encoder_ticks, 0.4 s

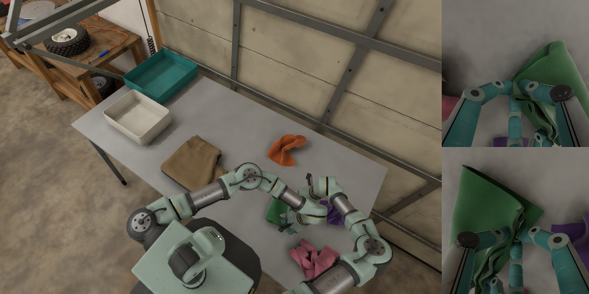R joints 94 30 -112 82 -93 74 -68, 554 -144 858, -5 22 -97, 4 -97 -22, 11, tips 0 -16 146, 9 7 144, -11 8 144. L joints 93 -22 -113 64 -108 99 145, 436 -151 858, -1 22 -97, -4 97 22, 8, tips 0 14 146, 8 -5 144, -10 -7 145. Torso joints 347. Base. Camera 1 -114 1959, 45 33 -83, 59 -81 0
3117,2394,770,2987,990,2887,1279,11,0,-16,146,9,7,144,-11,8,144,3111,1802,764,2774,825,3180,3694,8,0,14,146,8,-5,144,-10,-7,145,347,0,0,2048

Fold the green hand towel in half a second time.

3106,2383,759,2983,972,2877,1295,0,0,-8,143,5,3,141,-5,3,141,3088,1811,763,2779,813,3151,3710,0,0,7,143,2,-1,141,-3,-2,141,347,0,0,2048
